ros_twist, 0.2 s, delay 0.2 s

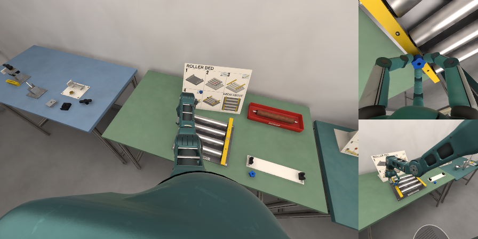R 564 177 84, -20 -12 -97, -83 -51 24, 26, tips 0 -21 152, 19 11 152, -19 11 152. Base. Camera 97 27 861, 52 21 -83, 37 -93 0

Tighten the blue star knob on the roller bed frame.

twist: {linear: {x: -0.006, y: 0.000, z: 0.009}, angular: {x: -0.02, y: 0.01, z: 2.12}}
gripper: {position: 0.033}
thumb: {thumb_x: 0.000, thumb_y: -0.019, thumb_z: 0.000}
index: {index_x: 0.020, index_y: 0.014, index_z: -0.003}
middle: {middle_x: -0.014, middle_y: 0.011, middle_z: 0.000}
cmd_vel: {linear: {x: 0.000, y: 0.000}, angular: {z: 0.00}}
